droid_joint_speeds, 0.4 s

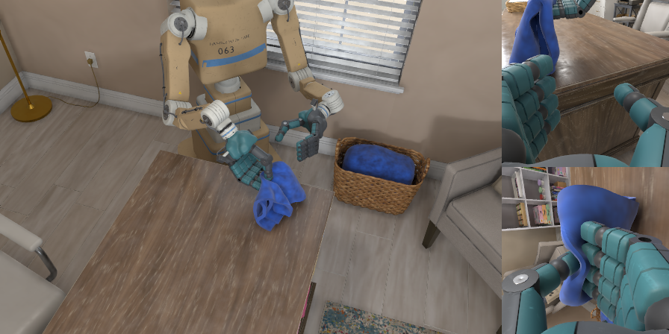R joints 51 28 85 41 -80 162, 787 -221 935, 68 34 -65, -51 -42 -75, 0, tips 0 -19 177, 43 5 183, 14 5 183, -14 5 183, -43 5 183. L joints 28 8 92 77 -69 32, 621 -11 854, 34 -92 -18, -94 -35 1, 79, tips 0 54 180, 43 -51 183, 14 -51 183, -14 -51 183, -43 -51 183. Torso joints 367. Camera 1728 -751 2145, -61 31 -73, 45 89 0

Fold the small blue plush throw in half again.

[-0.44, 0.21, 0.34, 0.31, 0.26, 0.01, 1.00, 0.000, 0.000, 0.000, 0.000, 0.000, 0.000, 0.000, 0.000, 0.000, 0.000, 0.000, 0.000, 0.000, 0.000, 0.000, 0.00, 0.00, 0.00, 0.00, 0.00, 0.00, 0.49, 0.000, 0.000, 0.000, 0.000, 0.000, 0.000, 0.000, 0.000, 0.000, 0.000, 0.000, 0.000, 0.000, 0.000, 0.000, 0.000]
